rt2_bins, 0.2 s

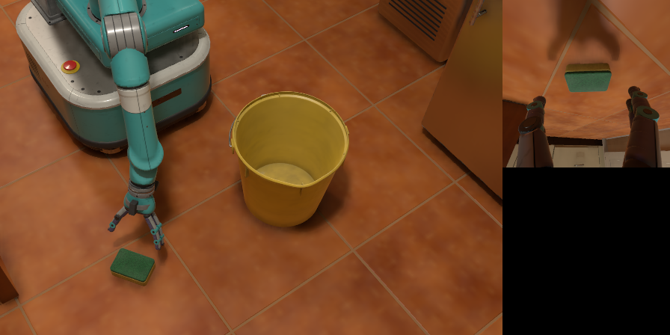R 515 -236 99, 26 -36 -90, 81 58 0, 106, tips 0 -63 122, 10 62 123, -10 62 123. Camera 1228 -474 1417, -45 36 -82, 58 81 4

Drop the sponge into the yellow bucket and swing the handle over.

0 128 127 125 128 127 127 0 128 128 128 128 128 128 128 128 128
